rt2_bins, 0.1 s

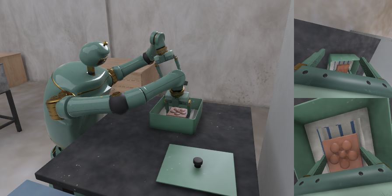R 674 19 48, 1 26 -97, 100 -6 0, 100. L 578 247 191, 37 -2 -93, 93 -6 37, 109. Base. Camera 856 -975 546, -31 87 -38, 95 32 -3

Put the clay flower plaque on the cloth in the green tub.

0 128 128 127 128 128 128 38 128 128 128 128 128 128 3 128 128 128
